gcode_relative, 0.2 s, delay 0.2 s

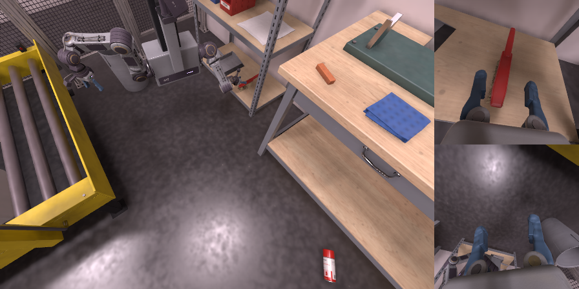R 99 -461 718, 0 0 -100, -65 -76 0, 69. L -47 567 220, -19 84 -51, 97 22 0, 65. Base. Camera 1010 -146 1436, -41 17 -90, 41 91 -1

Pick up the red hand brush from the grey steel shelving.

T2 G91 G1 X-2.8 Y5.8 Z-14.6 A0.6 B0.1 C-0.6 S65.0
